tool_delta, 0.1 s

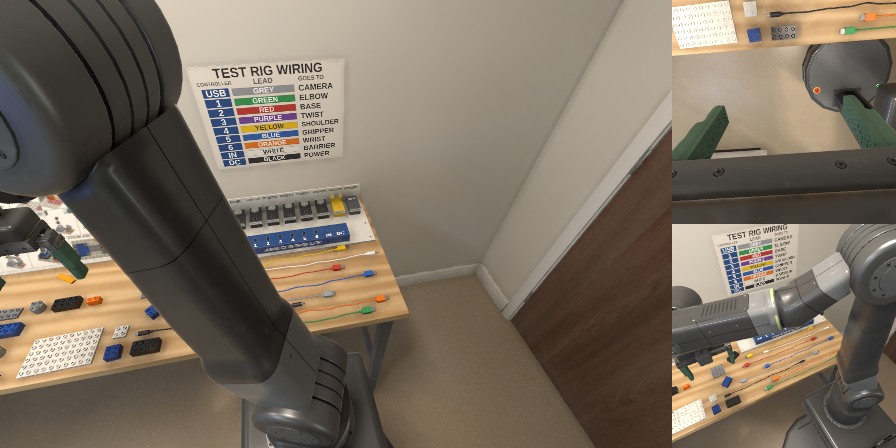R -474 388 280, 0 100 0, 98 0 21, 110. Base. Head -12 44. Camera 755, 0 70 72, 100 0 0

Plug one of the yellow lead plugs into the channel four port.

R510508503500501502460 B500500500 E500499
